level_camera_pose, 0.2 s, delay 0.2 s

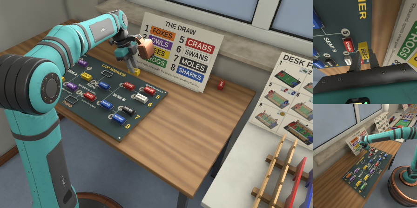R -102 666 885, 29 95 -14, 45 0 89, 23. Camera 1556, 0 71 70, 100 0 0
R474666471529595486545500589023

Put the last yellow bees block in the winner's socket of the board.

R445670482526595482558500582000
